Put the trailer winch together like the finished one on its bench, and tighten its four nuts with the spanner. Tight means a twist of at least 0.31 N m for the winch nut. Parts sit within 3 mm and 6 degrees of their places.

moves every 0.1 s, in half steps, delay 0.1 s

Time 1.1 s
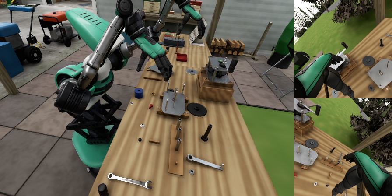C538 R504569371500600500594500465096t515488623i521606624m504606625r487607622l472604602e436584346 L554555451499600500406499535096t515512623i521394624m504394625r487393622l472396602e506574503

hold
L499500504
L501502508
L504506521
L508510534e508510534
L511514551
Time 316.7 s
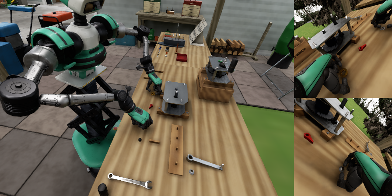C538 R495651375500600500599500485011t518528606i518566608m506543574r490540566l478539560e400579338 L513649444488598483419501559025t516481606i517426608m506457575r490460566l479461560e492584551

Li498496500
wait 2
L504502503i499495500
L504498503i499495501
L504490501
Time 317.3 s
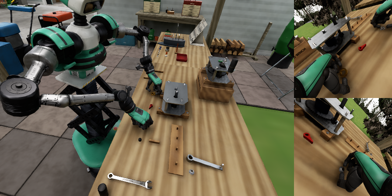C538 R496651375500600500599500485011t518528606i518566608m506543574r490540566l478539560e400579338 L512649444488598483419501559025t516481606i516425607m506457575r490460566l479461560e492584551

R502502500 L504482501502496502500
L502484502502490502500i499497500
R500504498500502500500 L500490502500486500500i499499500
L498498500500482500500i500501500
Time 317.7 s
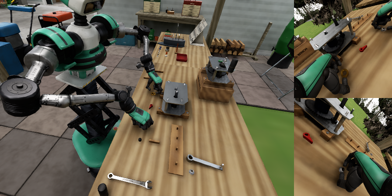C538 R496652375500600500599500485011t518528606i518566608m506543574r490540566l478539560e400579338 L513647444488598484417499556027t516481606i516422608m506457575r490460566l479461560e493583551

R498502500 L498500500500478500500i500503499
R498502500 L498500500500476500500
L500498500500476500500e509502485
L500498500500476500500i500501500
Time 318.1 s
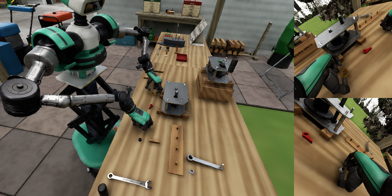C538 R496652374500600500599500484011t518528606i518566608m506543574r490540566l478539560e400579338 L513646444490598482410499544026t516481606i516424607m506457575r490460566l479461560e493585550

L500500500500476500500
L498500500500476500500
L498500500502476500500
L500498500502476500500
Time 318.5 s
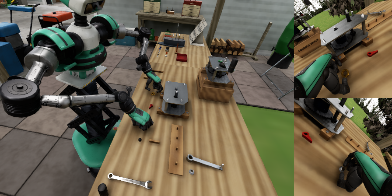C538 R496652374500600500599500484011t518528606i518566608m506543574r490540566l478539560e400580338 L513646444493598480404499528026t516481606i516425607m506457575r490460566l479461560e495586547

L500500500500474498500
L500500500500474498500
L498500500500476500500
L500498498500476500500
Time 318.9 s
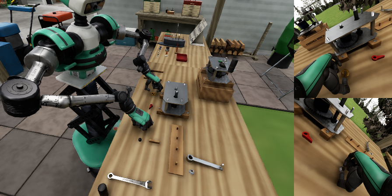C538 R496652374500600500599500484011t518528606i518566608m506543574r490540566l478539560e400580338 L513646444497598479400500510026t516481606i516425607m506457575r490460566l479461560e496588542

L500500500500476500500
L500502500500476500500e507504475
L500506500500478500500
L498512500502480500500
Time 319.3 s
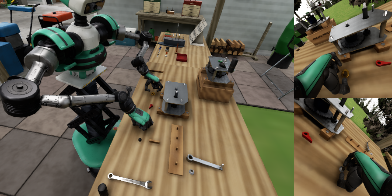C538 R496652374500600500599500484011t518528606i518566608m506543574r490540566l478539560e400579338 L513647444501598479400499493026t516481606i516425607m506457575r490460566l479461560e497590538

L498520502502482500500
L500520500500484500500
L500516500500488500500
L498510500500492500500
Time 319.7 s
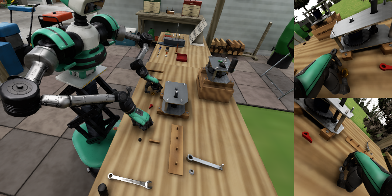C538 R496652374500600500599500484011t518528606i518566608m506543574r490540566l478539560e400579338 L513650444503598480402499479026t516481606i516425607m506457575r490460566l479461560e498592533

L500506500
L500504500500498500500
hold
hold
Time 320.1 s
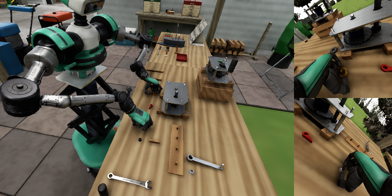C538 R496652374500600500599500484011t518528606i518566608m506543574r490540566l478539560e400579338 L513652444504598480403499475026t516481606i516425607m506457575r490460566l479461560e498594532

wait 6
R500500502 L500502498
R500502502t500501500i500499500 Li500501500
Rt500504499i500496498m500500498r500500498l500500499 L500502498t500497500i500503500m500500498r500500498l500500499
Rt500501500i500499500m500501500r500500499 Lt500499500i500502500m500500499r500500499
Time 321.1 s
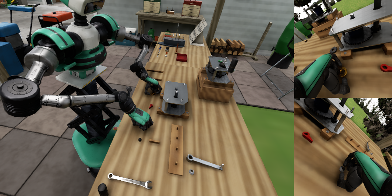C538 R496653374500600500599500484011t518529606i518565608m506543574r490540566l478539560e400579338 L513652444504598480403499476025t516481606i516425607m506457574r490460566l479461560e498594532

Rt500504499i500496499m500500499r500500498 Lt500499500
Rt500506498i501494498m500500497r500500497l501500497 Lt500497499i500503499m500500499r500500499l500500499
Rt500499501i500500501m500500501r500500501l501500501 Lt500501500i500501500m500500501r500500501l500500501
Ri500503501 Lt501498500i501503500m500500499r500499500l501500500
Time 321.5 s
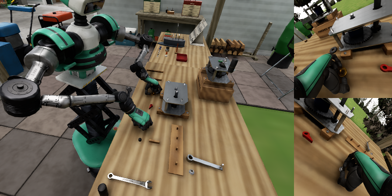C538 R496653374500600500599500484004t518533605i518561606m506543571r490540563l479539557e400579338 L513652444504598480403499476021t516478606i517428607m506457573r490460565l478461559e498594532

Rt500496502i499504502l500500502 Lt501501501i500499501m500500501r500500501l501500501
Ri500501500
hold
hold
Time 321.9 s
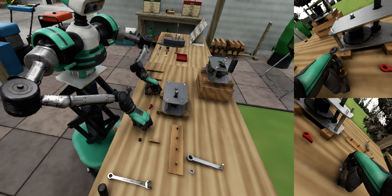C538 R496653374500600500599500484010t517529607i518564608m506544574r490540566l479539560e400579338 L513652444504598480403499476022t517479607i517428608m506457574r490460566l479461560e498594532

Rt500505500i500495500 Lt500495500i500505500
hold
Ri500495500 Li500505500
Rt500500499i500499499 Lt500498500i500505500
Rt501502498i501497498m500500498r500500498l500500498 Lt500501499i501502499
Rt501505497i501495497m500500497r500500497l501500497 Lt500499499i501503498m500500498r500500498l500500498
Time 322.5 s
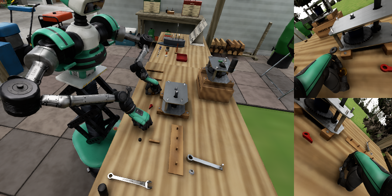C538 R496652374500600500599500484006t517531607i518562608m506544574r490540566l479539560e400579338 L513652444504598480403499476015t517475607i517433608m506457574r490460566l479461560e498594532

Rm500500497 L498500500t500496498i501504497m500500497r500500497l500500497
Ri501494498m500500497r500500497l501501497 Li500504498m500500497r500500497
Rt500506497m500500497r500500497 Lt500495499i500506499m500500497r500500497l501500497
Rm500500497r500500497l500500498 Lm500500497r500500497
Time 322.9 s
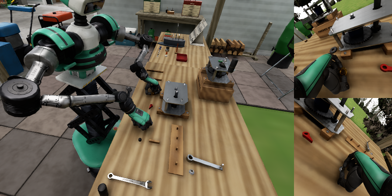C538 R496653374500600500599500484006t518531607i518561608m506544570r490540562l479540556e400579338 L513652444504598480403499476014t517474606i517434607m506457571r490460563l479461557e498594532

Rm500500497r500500497l500500498 Lm500500497r500500497l501499498
Lm500500497r500500497l500500498
Rm500500497r500501497l500501498
Lt501496498i501506498m500500497r500499497l500500498
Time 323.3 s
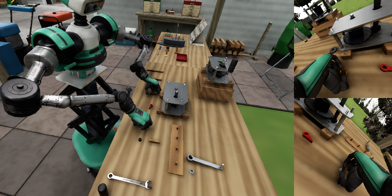C538 R496653374500600500599500484006t517531607i518561608m506544567r491540559l479540553e400579338 L513652444504598480403499476014t517474607i517434608m506456567r490460559l479461554e498594532

Rm500500497l500501498
Rm500501498r499501499
Lt500496498m500499498r499499499l500499499
hold
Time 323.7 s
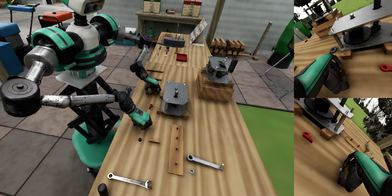C538 R496653374500600500599500484007t517531607i518561608m506545563r490542557l478541551e400579338 L513652444504598480403499476014t518474606i517434608m506456564r490459557l479460552e498594532

Rr500502499l500501500
R500498500 Lr500498499l500499499
L500498500
R500494500 L502494500
R500492500 L502492500
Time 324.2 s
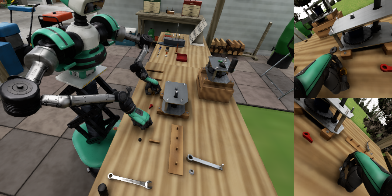C538 R496652374500600500599500484007t517531607i518562608m506545563r490543556l478542551e400579338 L513652444504598480403499476014t518474607i517434608m506455563r490457556l478459551e498594532

R500488500 L500488500
R498484500 L500484500
R500480500 L500482500
R500480500 L500480500
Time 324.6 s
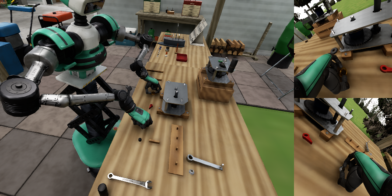C538 R496650374500600500599500484007t517532606i518562608m506545563r490543556l478542551e399578338 L514649444504598480403499476014t518474607i517434608m506455563r490457556l478459551e498593532

R500484500 L500484500
hold
hold
hold
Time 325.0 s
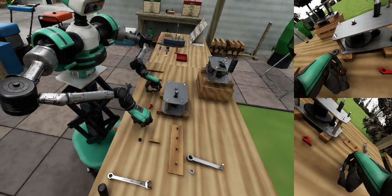C538 R496647374500600500599500484007t517532606i518562608m506545563r490543556l478542551e399578338 L514647444504598480403499476014t518474607i517434608m506455563r490457556l478459551e498592532

L500492498
L502484498500502500500
Rt501505498i501494496 L503468496500506500500e506480503
L505454493500510500500
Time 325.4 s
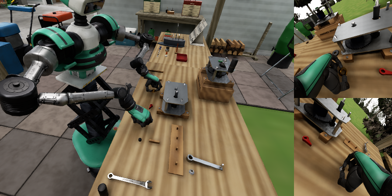C538 R496647374500600500599500484007t517532606i518562608m506545563r490543556l478542551e399578338 L514645444504598480403499476014t518474607i517434608m506455563r490457556l478459551e498592532

L506436489500512500500
L506424489500514500500
L506416489500516500500e507460505
L508412487500518500500
